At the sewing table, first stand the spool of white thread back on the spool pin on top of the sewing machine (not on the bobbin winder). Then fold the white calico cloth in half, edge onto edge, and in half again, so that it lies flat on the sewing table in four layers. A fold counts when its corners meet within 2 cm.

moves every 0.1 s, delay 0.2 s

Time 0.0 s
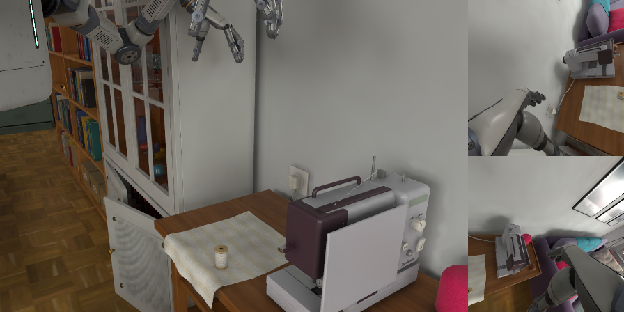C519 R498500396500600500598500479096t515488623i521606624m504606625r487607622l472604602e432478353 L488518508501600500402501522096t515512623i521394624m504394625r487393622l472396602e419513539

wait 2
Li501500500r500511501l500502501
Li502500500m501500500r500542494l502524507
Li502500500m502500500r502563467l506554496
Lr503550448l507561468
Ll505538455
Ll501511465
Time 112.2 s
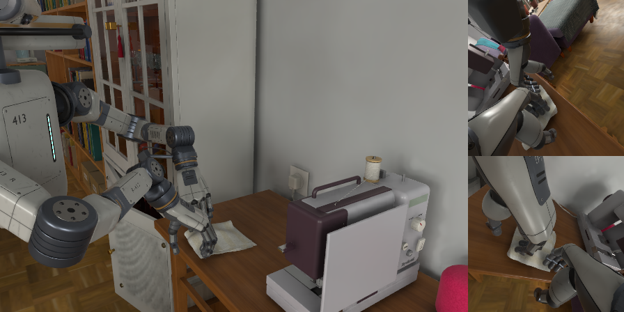C519 R473624446493600500597507521048t515515624i521577625m504578625r488578621l473581610e436572373 L471619472507599515470487595036t515479624i521427626m504428626r488428622l473425609e420574538

L500493500
Ri501500501
hold
Ri501500500
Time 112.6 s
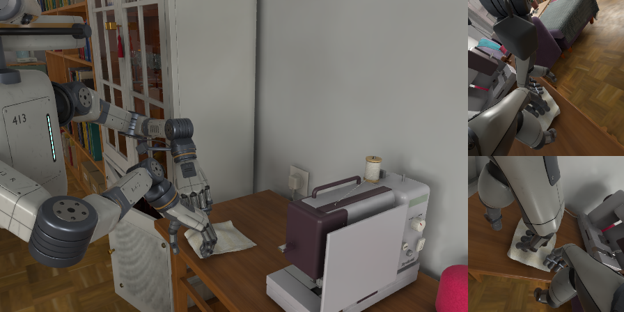C519 R473624446493600500597507522048t515515624i520578625m505578625r488578621l473581610e436572374 L471614472507599515470487595036t515479624i521428626m504428626r488428622l473425609e421572539

Rm499500500
hold
R500502499
R501502497
R503501494i500501500
R504501493
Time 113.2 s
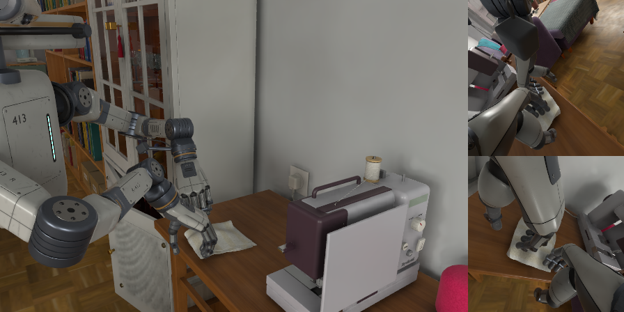C519 R473624446493600500597507522047t515515624i521577625m504578625r488578621l473581610e436572373 L471614472507599515470487595036t515479624i521428626m504428626r487428622l473425609e421572539

R504502493 L500501500
R504502493i499501500 L501504499
R504501492e500495494 L502508499
L503510499
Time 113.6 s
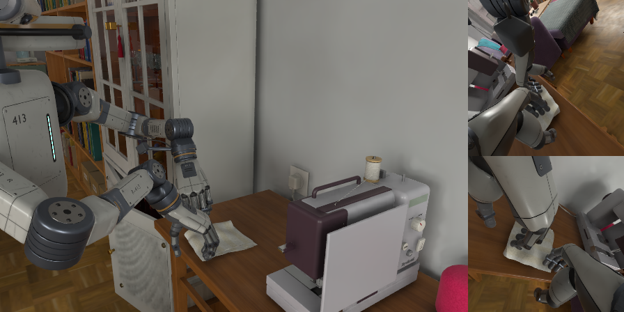C519 R475624444493600501597507522047t515515624i521577625m504578625r488578621l473581610e435571372 L471615472507599515470487595036t515479624i521428626m504428626r487428622l473425609e421572539

Rm501500500 L502511499
L501510499
L500510500
L500510500
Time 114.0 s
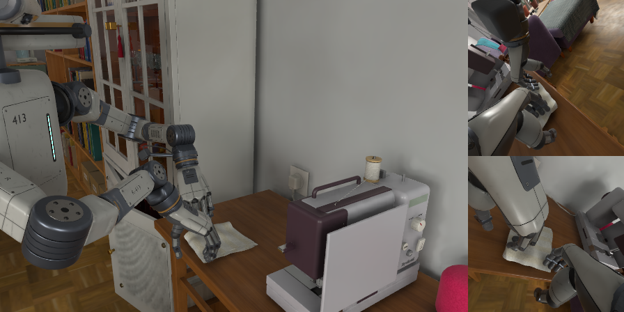C519 R475624442493600500597507522048t515515624i521577625m504578625r488578621l473581610e435570370 L471619472506599515470487595036t515479624i521428626m504428626r487428622l473425609e421574538

Ri500502501 L500510500
R501498499501500501500 L500506500
R501494499503500501500m499500500
R501493498510501502500i500501500 Li500499499
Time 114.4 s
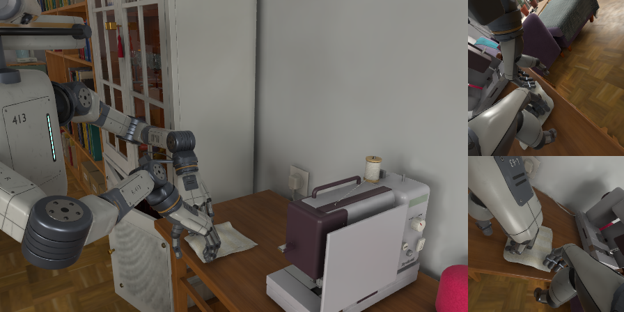C519 R475624442493600501597507522048t515515624i521578626m505578625r488578621l473581610e435570370 L471623471506599515470487595036t515479624i521428626m504428626r487428622l473425609e420576538

R501494496516502504500i500499499
R501496495520502505500
R501497496520501505500
R501498496520501505500
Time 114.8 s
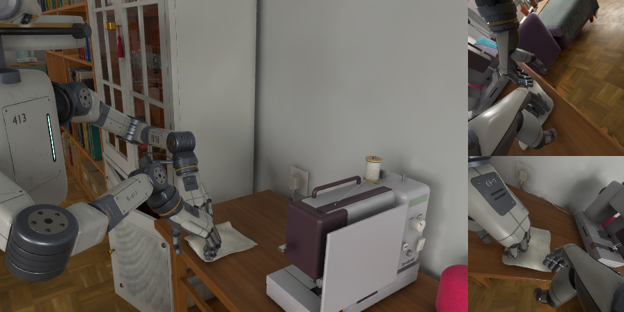C519 R476621441489598518597507521048t515515624i521578625m504578625r488578621l473581610e432571365 L471623471507599515470487595036t515479624i521428625m504428626r487428622l473425609e420576537

R501498496519502505500 Li500500501
R501499498512501503500
hold
hold
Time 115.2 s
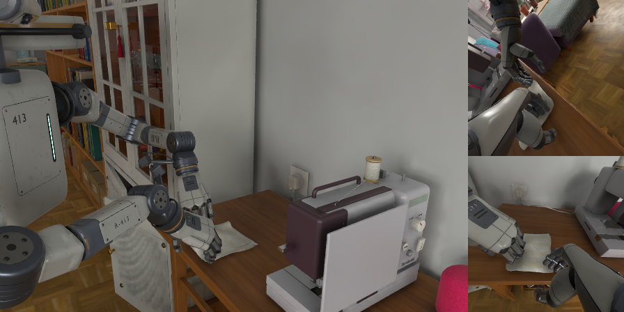C519 R476620441483588545597508521048t515515624i521578625m504578625r488578621l473581610e425574356 L471623471507599515470487595036t515479624i521428625m504428626r487428622l473425609e420576538

hold
Rr499492501l499488500
Rr498486497l499487501
Rr499486497l499487500 L500501500
Rr501487496l501487498
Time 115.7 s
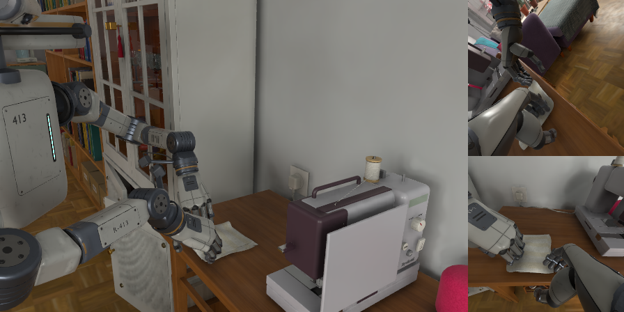C519 R476620441483587546597508522048t515515624i521578625m504578625r487577622l472578610e424575355 L471623471507599515470487595036t515479624i521428626m504428626r487428622l473425609e420576538

Rr502487495l502488498
Rr502488494l503489497
Rr501488493l504489496
Rr501489493l504490495 Li500499499
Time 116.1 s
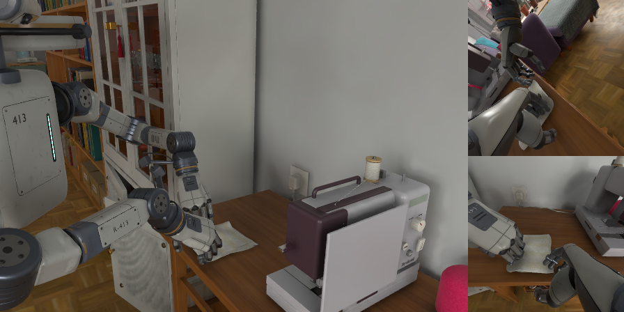C519 R476620441483587546597508522048t515516624i521578625m504578625r487558617l472559609e424575355 L471623471507599515470487595036t515479624i521428626m504428626r487428622l473425609e420576537

Rr501490492l504490495
Rr502490492l504491494
Rr501491491l504491493
Rr501492491l504492493
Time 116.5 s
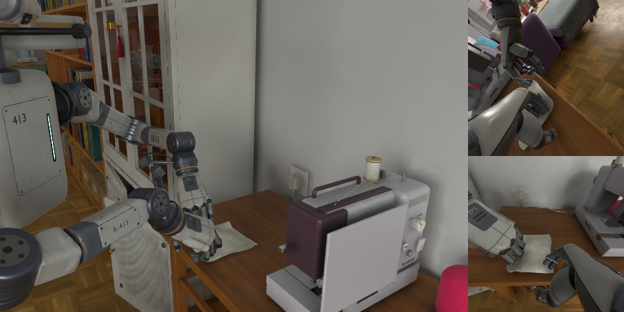C519 R476620441483587546597508522048t515516624i521578625m504578625r489543608l477546603e424575355 L471623471507599515470487595036t515479624i521428625m504428626r487428622l473425609e419576537

Rr501492490l503494494 Li500499501
R501502499r501494491l503496495 Lm500500499
R503505498r501497493l503498496 Li500500501
R503506498r500499494l502499496
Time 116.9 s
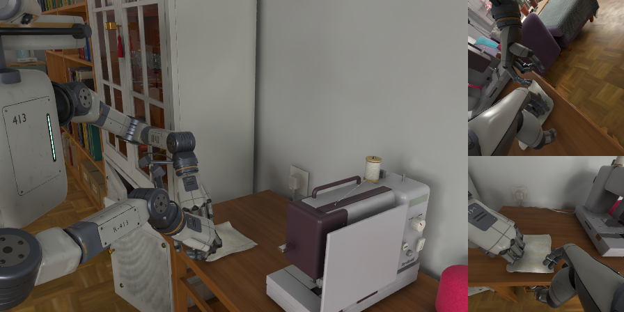C519 R476620441483587546597508522048t515516624i521578625m504578625r491532596l480535595e424575355 L471623471507599515470487595036t515479624i521428625m504428626r487428622l473425609e419576537

R502506499r500500495l502500497
R501505499r500500495l502500497 Lm500500501
R500505500r500500495l502500496
R499503502r500500495l502499496
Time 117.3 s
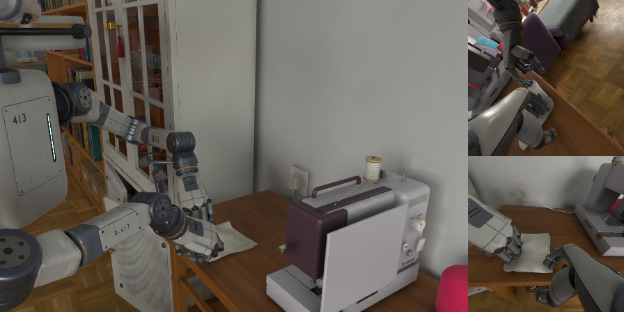C519 R477621440483587546597507522048t515515624i521578625m504578625r491529589l481533590e424575355 L471623471507599515470487595036t515479624i521428626m504428625r487428622l473425609e420576537

R498501503r500500495l502499496
R498501504r500501496l502500496
R498501504r500501496l502500496
R497501504l502500496 Li500500499
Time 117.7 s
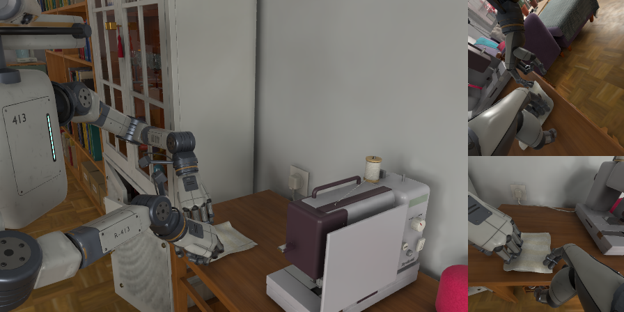C519 R477623441483587546597507522048t515515624i521578625m504577625r491529582l481532585e423576356 L471623471507599515470487595036t515479624i521428626m504428626r487428622l473425609e420576537

R497501504l502500496
R497501504l501500496
R498501504l501500496
Rl501500496 Li500500501
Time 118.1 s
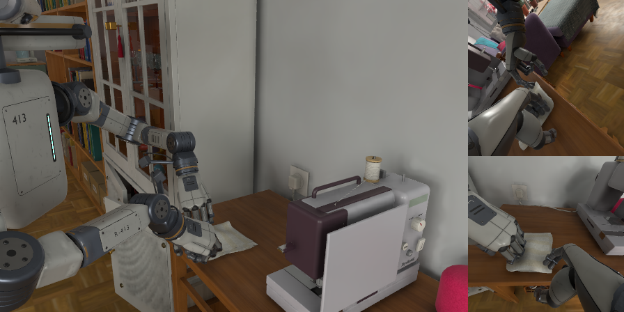C519 R476623442483587546597507522047t515515624i521578625m504577625r492530578l482531580e424577356 L471623471507599515470487595036t515479624i521428625m504428626r488428622l473425609e419576537

Rl502501496
Rl502501496
Rl502501497
hold
hold
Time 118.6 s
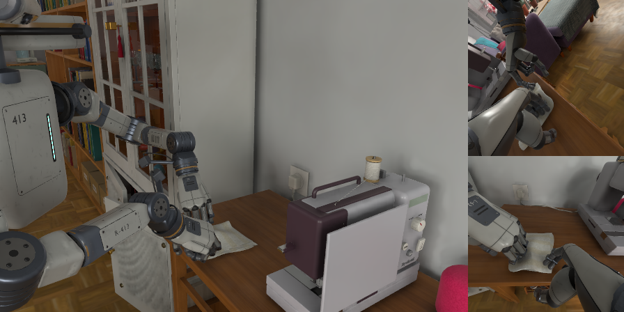C519 R475623443483587546597507522047t515515624i521578625m504577625r492530577l481532575e424577357 L471623471507599515470487595036t515479624i521428626m504428626r487428622l473425609e419576537

R499501502495500499500
R499501503489499498500e511494509
R499501503487499497500 Li500499499
R499501503487499497500
R499501503486499497500
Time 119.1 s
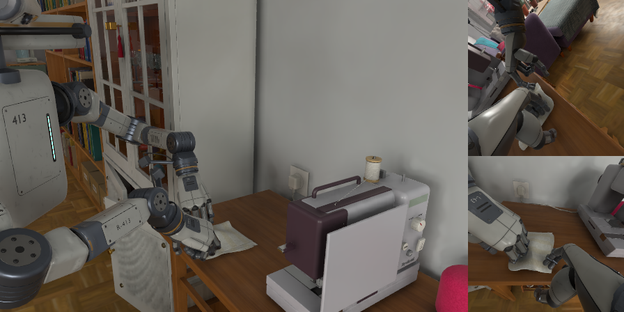C519 R475623444484590541597507522047t515515624i521578625m504577625r492530578l481532573e426576359 L471623471507599515470487595035t515479624i521428626m504428626r487428622l473425609e420576537

R499502503486499497500
R499502503487499497500 Li500500501
R499502503487499497500
R499502503487499497500
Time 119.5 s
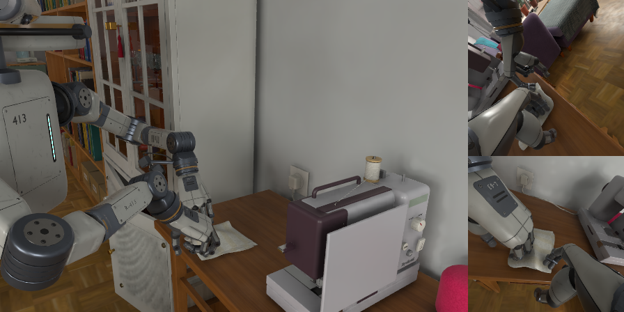C519 R475624445488597520597507522047t515515624i521578625m504577625r492530578l481532573e431574365 L471623471507599515470487595036t515479624i521428625m504428626r487428622l473425609e420576537

R499502503488499498500
R500502501492500499500
R500502500 L500500500
L500497500
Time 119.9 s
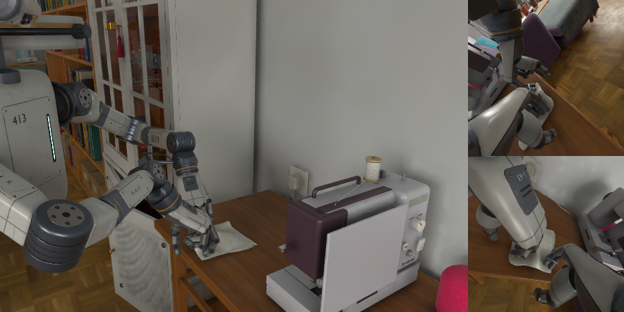C519 R475624445493600502597507522048t515515624i521578625m504577625r492530578l481532573e435572372 L471623471507599515470487595036t515479624i521428626m504428626r487428622l473425609e420576537

L500494500
L501493500
L500492499
L500490499
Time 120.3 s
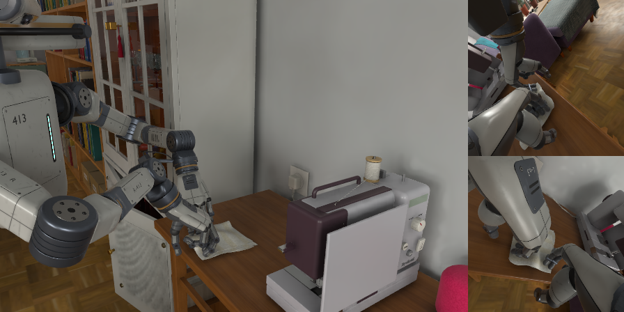C519 R475624445493600499597507521048t515515624i521578625m504577625r492530578l481532573e436572374 L471622472507599515470487595036t515479624i521428626m504428626r487428622l473425609e420576538

L500489499
L500489499
L500489498
L500493499
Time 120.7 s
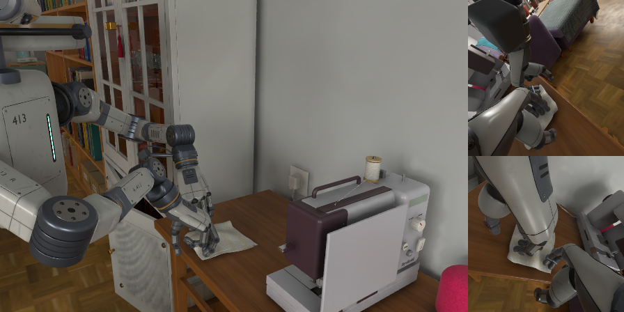C519 R475624445493600499597507521048t515515624i521578625m504577625r492530578l481532573e436572374 L471618471507599515470487595036t515479624i521428626m504428626r487428622l473425609e421574538

hold
hold
hold
hold
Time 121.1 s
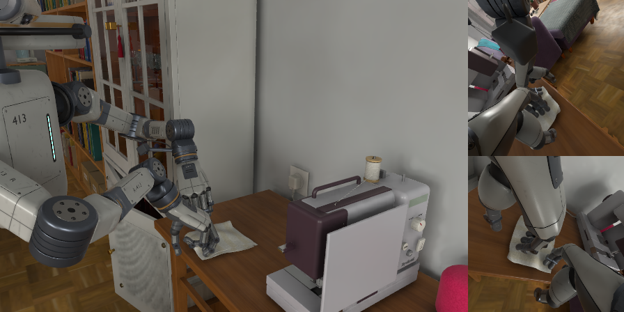C519 R475624445493600499597507521048t515515624i521578625m504577625r492530578l481532573e436572374 L471615471507599515470487595036t515479624i521428626m504428626r487428622l473425609e422574538

L501505496
L502510492
L502512492
L502512494
L501510497
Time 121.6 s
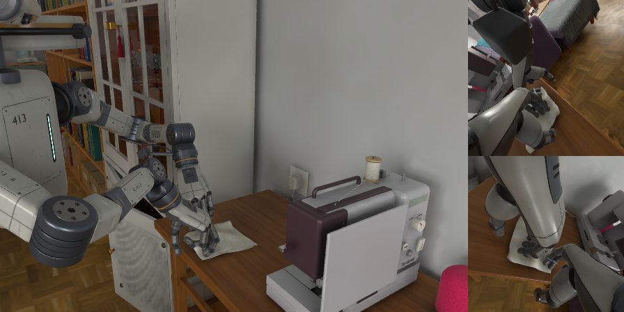C519 R475624445493600499597507521048t515515624i521578625m504577625r492530578l481532573e436572374 L472618469506599515470487594036t515479624i521428626m504428626r487428622l473425609e422576536

L500509499
L499507501
L498504504
L497502506
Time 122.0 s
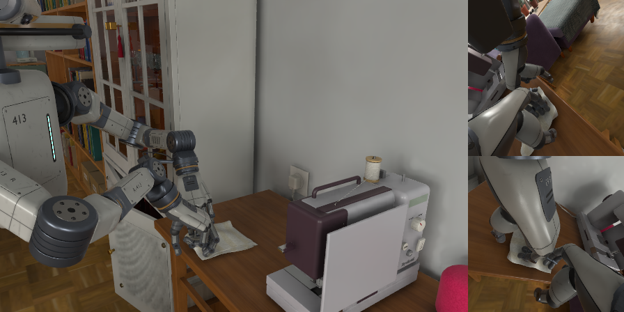C519 R475624445493600499597507521048t515515624i521578625m504577625r492530578l481532573e436572374 L472622468506599515470487595036t515479624i521428626m504428626r487428622l473425609e422578535

L496501506e493497505
L495500506e493497505
L495500506
L496501507m500500499
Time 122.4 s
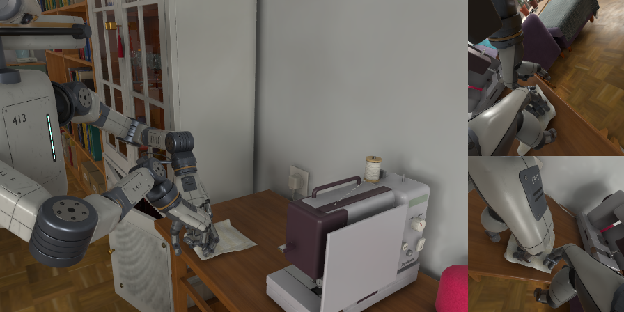C519 R475624445493600499597507521048t515515624i521578625m504577625r492530578l481532573e436572374 L471623470507599515470488595036t515479624i521428626m504428626r488428622l473425609e420577537

L496501506
L497502505
L498503503
Li500501499
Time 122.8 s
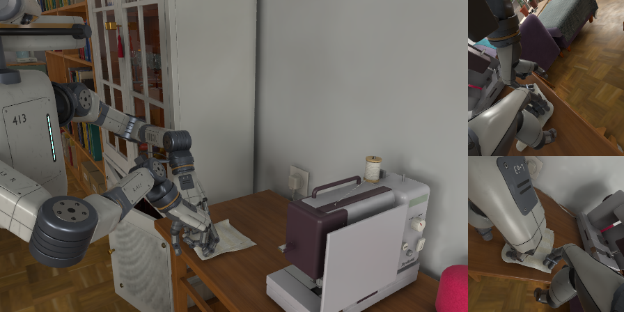C519 R475624445493600499597507521048t515515624i521578625m504577625r492530578l481532573e436572374 L469623472507599515470488595036t515479624i521427626m504428625r488428622l473425609e418575539

hold
L500501501
Li500501500m500500501
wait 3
R500497499
R500492499e503493499
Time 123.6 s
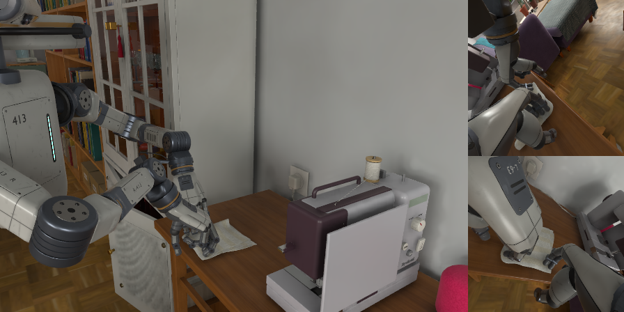C519 R475624445493600499597507521048t515515624i521578625m504577625r492530578l481532573e436572374 L468624473507599515470488595036t515479624i521428625m504428626r488428622l473425609e417574540

R501488499
R503486498
R510483495 Li500500501
R515482492
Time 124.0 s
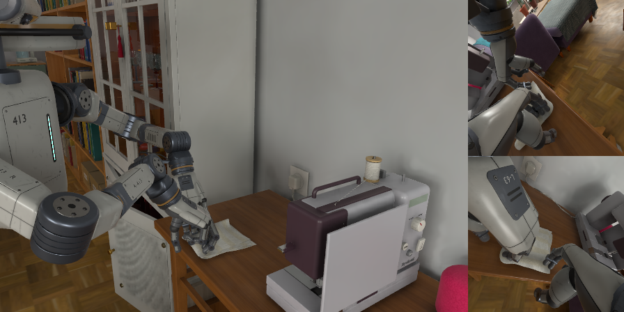C519 R475621445493600499597507521048t515515624i521578625m504578625r492530578l481532573e437570373 L468624473507599515470487595036t515479624i521428625m504428626r488428622l473425609e417574540

R516483491
R514486492
R508492496
R503497499 Lm500500499
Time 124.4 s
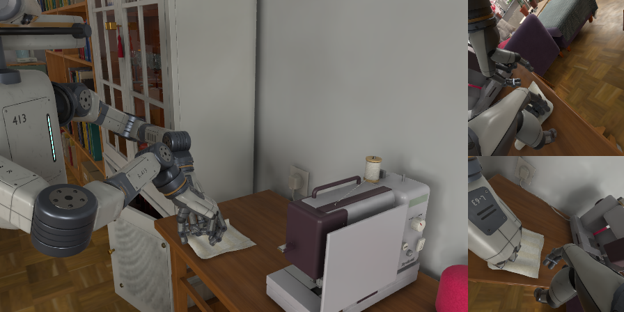C519 R479614442493600499597508521048t515515624i521578625m504578625r492530578l481532573e438565371 L468624473507599515470488595036t515479624i521429626m504428626r488428622l473425609e417574540

hold
Li500499499
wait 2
R497503499509500502500 L501500498m500500501
R495507497518501504500 L502500497
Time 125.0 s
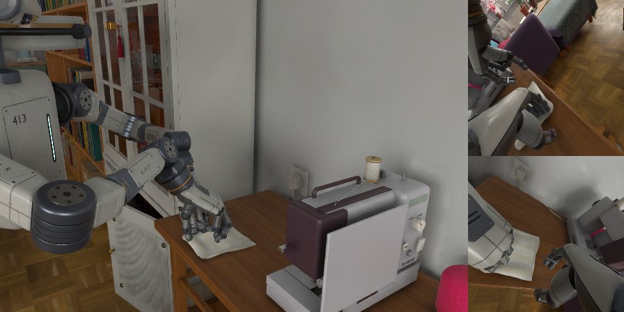C519 R482611441493600499597507521048t515515624i521578625m504578625r492530578l481532573e438564371 L468624473507599515470487595036t515479624i521428625m504428625r488428622l473425609e417574540

R494509496522502505500 L502500496
R493509497522502505500e479515474 L502500497
R493510497521502505500 L503500497i500500501
R494511497519501505500 L503500496
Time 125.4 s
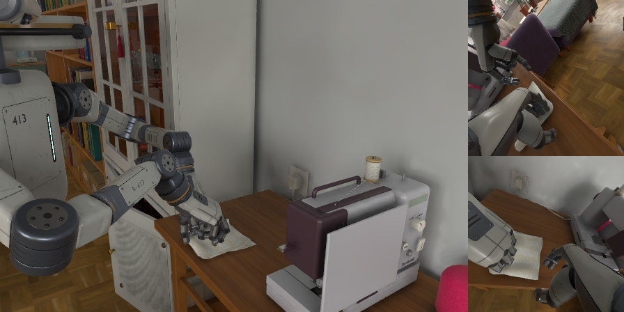C519 R480614441488597520597507522048t515515624i521578625m504578625r492530578l481532573e432570363 L469624472506599515470487595036t515479624i521428625m504428625r488428622l473425609e418575539

R495511498513501503500 L502500496
R497510500 L502500497
R498506501501500500500
hold
